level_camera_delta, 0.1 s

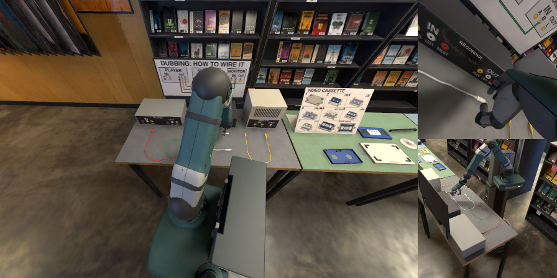R 110 697 620, 5 100 -2, 30 0 95, 15, tips 18 26 107, 17 68 108, 6 44 74. Base. Head -75 52. Camera 750, 0 78 62, 100 0 0

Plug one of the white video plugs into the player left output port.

R504505505500500499499t500499500i500500500m500500500 B500500500 E501500
